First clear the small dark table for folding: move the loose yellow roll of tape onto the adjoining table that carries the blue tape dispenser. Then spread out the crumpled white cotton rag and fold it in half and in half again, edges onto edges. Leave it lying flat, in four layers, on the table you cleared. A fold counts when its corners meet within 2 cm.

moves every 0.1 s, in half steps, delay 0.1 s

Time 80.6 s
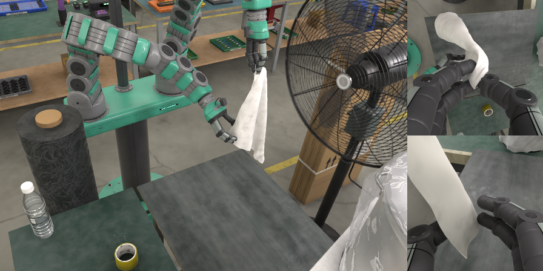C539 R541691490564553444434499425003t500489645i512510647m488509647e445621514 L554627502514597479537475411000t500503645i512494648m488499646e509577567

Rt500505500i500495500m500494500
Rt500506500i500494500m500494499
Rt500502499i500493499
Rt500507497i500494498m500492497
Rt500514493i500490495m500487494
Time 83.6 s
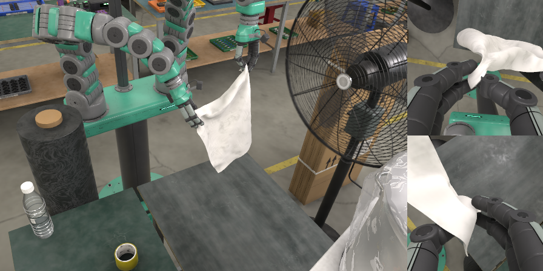C539 R506673486550585482492484402000t500493646i512504647m488504648e409601505 L545635516504599490418498442000t500503645i512495648m488496647e501575569

R448474501500472525500e494476500 L476522529508558497500
R449476504498472526500 L476522529508558497500
R451476504497474524500 L476524529508558497500
R452478507499472523500 L475530532506558500500
R453478509500472525500 L472528530506558500500
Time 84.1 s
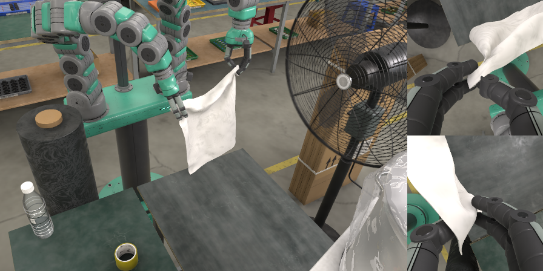C539 R493666487536593493520485403000t500494646i512504647m488504648e406596504 L539642524503600495400502491000t500503645i512495648m488496647e493575572

R453480511498472526500 L471530533504558501500
R456482513498472526500 L470530531504558499500
R458484512498472526500 L471534533504558501500
R459484511498472526500 L471534533504560501500
R460488513497472524500 L472532530503556501500
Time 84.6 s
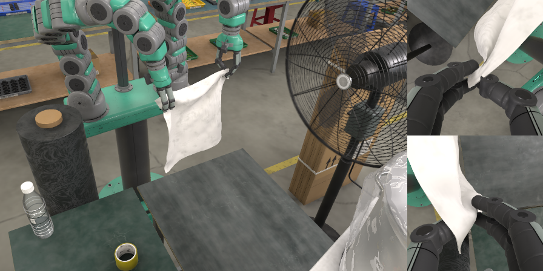C539 R480660490518598499546491412000t500494646i512504647m488504648e407593505 L532650532501600498409502542000t500502645i512496648m488495647e485575576

R464488512499476522500 L475526527502550499500
R473490509497482518500 L478522522504538501500
R481492506498486513500 L484516516502528499500
R489496504499492509500 L492508509502518499500
hold
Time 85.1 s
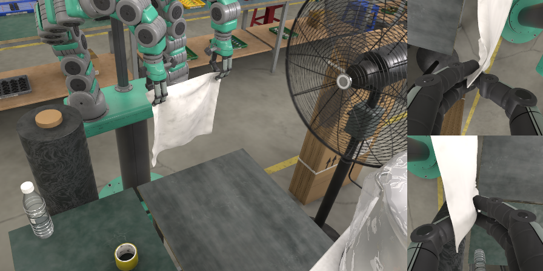C539 R472657493502600500564499423000t500494646i512504647m488504648e409589507 L526657539500600500433500574000t500502645i512497647m488495647e481574581

L500502500
R500500500501500502500
hold
hold
hold
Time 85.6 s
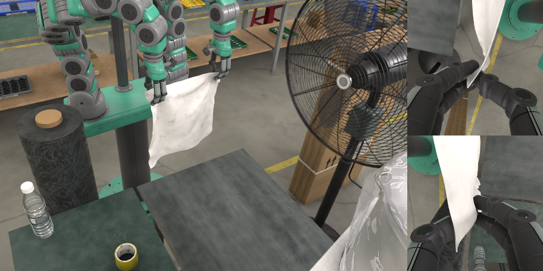C539 R471657493500600500565500424000t500495646i512504647m488504648e410589507 L525657539500600500435500576000t500502645i512496647m488495647e481575582

hold
hold
hold
hold
hold
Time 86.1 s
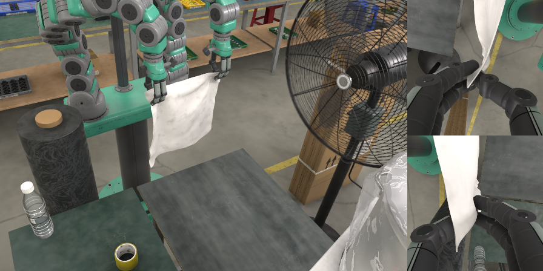C539 R471657493500600500565500424000t500495646i512504647m488504648e410589507 L525657539500600500435500576000t500502645i512496647m488495647e481575582

hold
hold
hold
hold
hold
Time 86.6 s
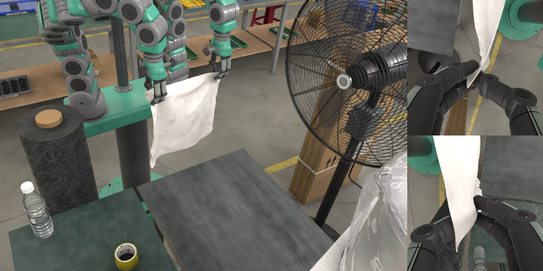C539 R471657493500600500565500424000t500495646i512504647m488504648e410589507 L525657539500600500435500576000t500502645i512496647m488495647e481575582

hold
hold
hold
hold
hold
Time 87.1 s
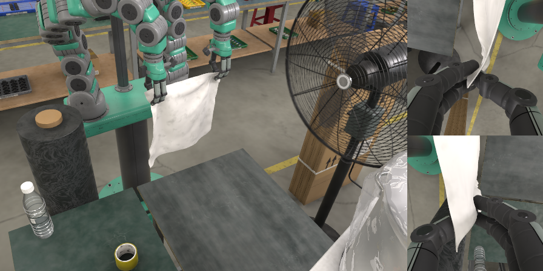C539 R471657493500600500565500424000t500495646i512504647m488504648e410589507 L525657539500600500435500576000t500502645i512496647m488495647e481575582

hold
hold
hold
hold
hold
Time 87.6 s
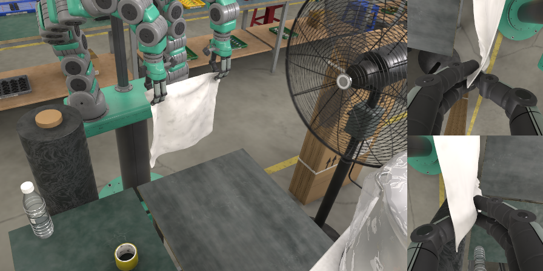C539 R471657493500600500565500424000t500495646i512504647m488504648e410589507 L525657539500600500435500576000t500502645i512496647m488495647e481575582

hold
hold
hold
hold
hold
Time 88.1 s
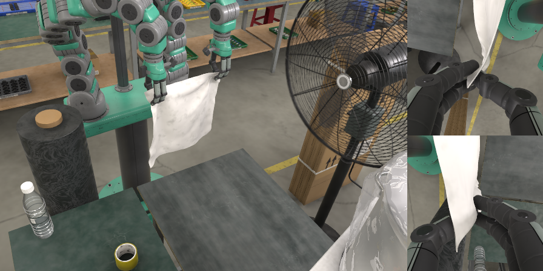C539 R471657493500600500565500424000t500495646i512504647m488504648e410589507 L525657539500600500435500576000t500502645i512496647m488495647e481575582

R501526497498500501500 L503526497
R503554495494500500500e501520496 L508554493498502501500e504520482
R510578486492502501500e508530493 L514578485
R518586477490502501500 L523586473
R536576456490500501500 L539578451499502498500
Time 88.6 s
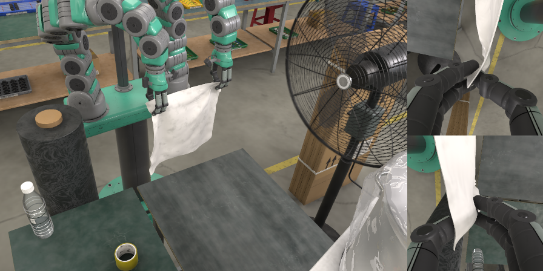C539 R473669491499600496564498423000t500495646i512504647m488504648e411593506 L528669537499600500436500576000t500502645i512496647m488495647e482578578

R551558437490500501500 L556560433
R565542424490500501500 L567544421
R569532416487500500500 L569532416
R570536418487500500500 L569536416
R566544419489500499500 L566544419
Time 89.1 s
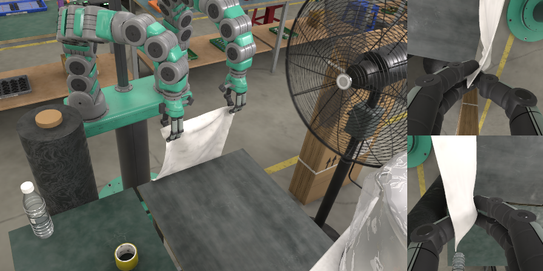C539 R487683473497599487564492424000t500495646i512504647m488504648e429601504 L543682519500600501436499577000t500502645i512496647m488495647e499588561

R562560427491498499500 L560558427
R556572433494498500500 L558570432
R551576437494500500500 L551580439
R549578444 L548580442
R546576447e571558493 L543578446
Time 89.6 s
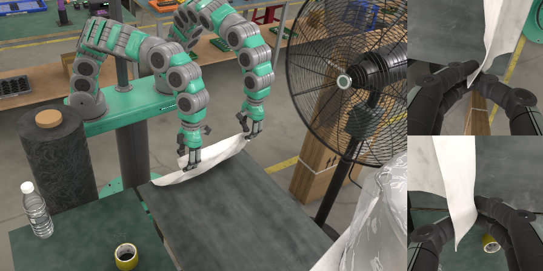C539 R502700455496598483565489424000t500495646i512504647m488504648e452614503 L557700501500600501436499577000t500502645i512496647m488495647e519602546

R541570451496500499500e564550483 L541572451
R539570451e560546476 L541570451
R542574450496498499500e558550470 L542572450
R542576450496498499500e554552465 L542574450
R538568456e549554471 L539564451
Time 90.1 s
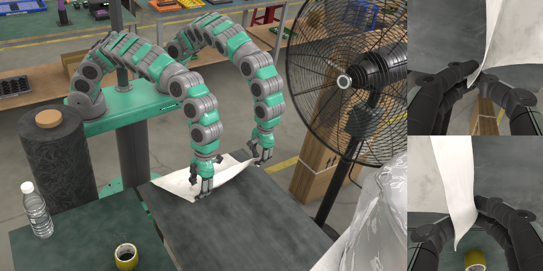C539 R513719442495598481565488425000t500495646i512504647m488504648e471628498 L568719488500600501436499577000t500502645i512496647m488495647e533620535

R536558461e542554475 L537556458
R532546464497500497500e534544474 L530548463
R529538465e526534470 L529540467
R529534465e523532467 L529538467
R529534465e524538465 L529534467498500501500
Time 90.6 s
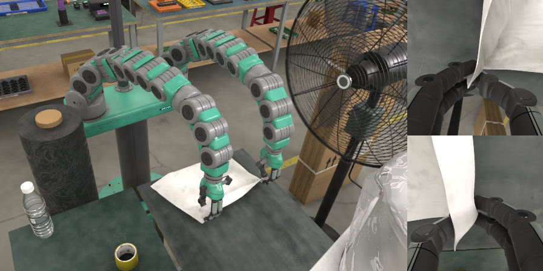C539 R521732432496598479565487425000t500495646i512504647m488503648e482641491 L576732478500600500436500577000t500502645i512496647m488495647e545637528

R527530468e519540468 L525530467
R522526476e515536476 L524522471
R512512485e506520487 L513514483
R504502494e501504496
hold
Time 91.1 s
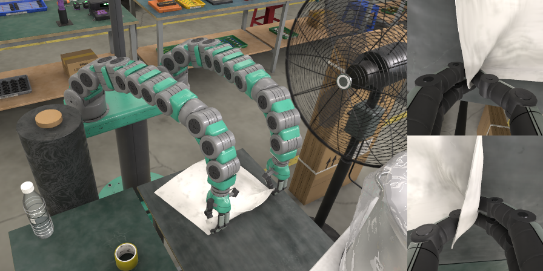C539 R526738426496598479565486425000t500495646i512504647m488503648e487650485 L582738471500600500436500577000t500502645i512496647m488495647e553650525

hold
hold
hold
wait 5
L506500494
L512500485
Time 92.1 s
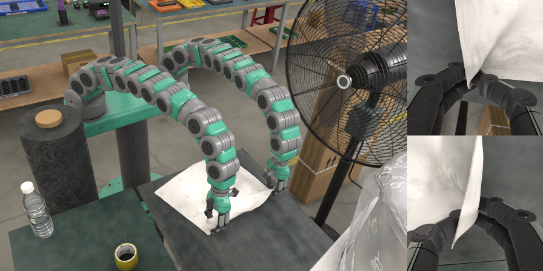C539 R526738426497598479565486425000t500495646i512504647m488503648e487650485 L582738471500600500436500577000t500502645i512496647m488495647e553650525

L515500482
L514502485
L510500491
L503502497
hold
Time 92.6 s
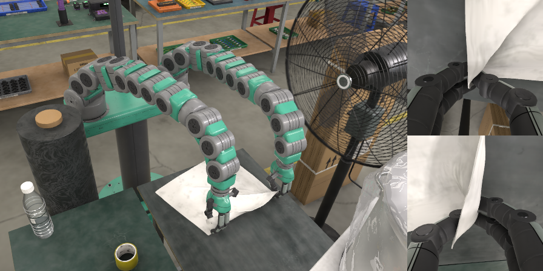C539 R526738426497598479565486425000t500495646i512504647m488503648e487650485 L585738468500600500436500577000t500502645i512496647m488495647e556656523

hold
hold
R493478504 L492478507499500498500
R487456511 L482454516e480448517
R479444520499500498500 L473442526501500496500e468434525
R474448523499498496500 L466448532502500493500e456428525
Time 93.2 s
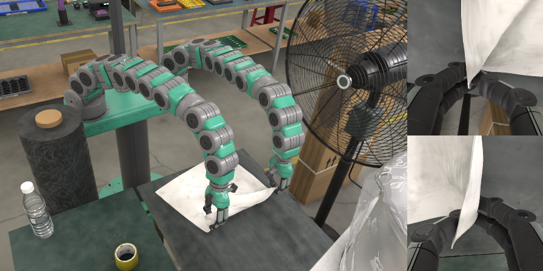C539 R525732428497598478565486425000t500495646i512504647m488503648e485645485 L582732470501600499436501577000t500502645i512496647m488495647e554650524

R467454528501498496500 L461454536501500491500
R465460528501500496500 L458464539501500491500
R464470531499500496500e451450518 L455470542501500489500
R460476532498498494500e443456519 L453474543502500487500
R461480536499496492500e433458514 L450480546503500484500
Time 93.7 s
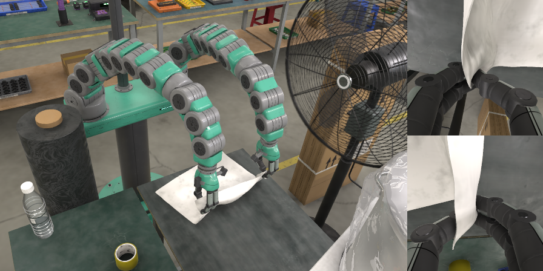C539 R516722435501597477565482426000t500495646i512504647m488503648e474629490 L572722480510599500437507577000t500502645i512496647m488495647e537631530

R458484537499498490500e425462508 L446484547503500482500
R452488541499498490500e413464505 L439488552501502478500
R451496548498496488500e408468503 L433492560503502476500
R445500550498496488500 L430500563502500474500
R444506548498496488500 L430508563503500476500
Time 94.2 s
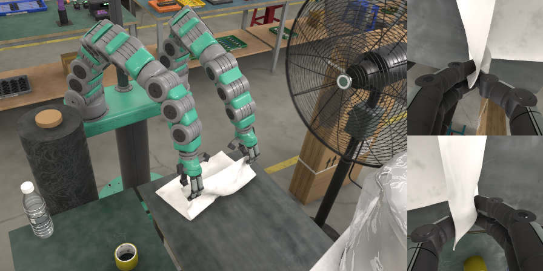C539 R504719446512596475565473429000t500495646i512504647m488503648e454619492 L557719494528596500439518578000t500502645i512496647m488495647e505620533

R442516549498496488500 L428516562503500476500
R444522546498496488500 L430522561504500475500
R446532545499498490500 L433534558503500478500
R451542542499498492500 L437544552503500482500
R456554533500498494500e501508516 L446556547504500488500
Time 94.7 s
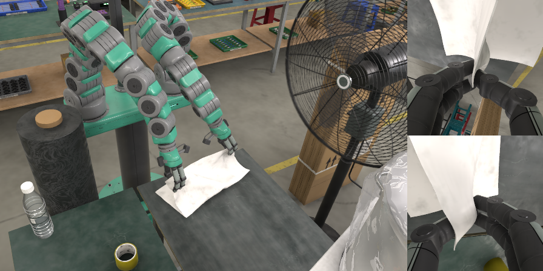C539 R491725459523593473564465432000t500494646i512504647m488503648e437613496 L541725510547588501444529578000t500502645i512496647m488496647e469625539

R465562526501498496500e520518515 L456562540503500491500
R473558520e527522510 L467556528
R485542511 L481544519501500497500
R492524507 L490524508
hold
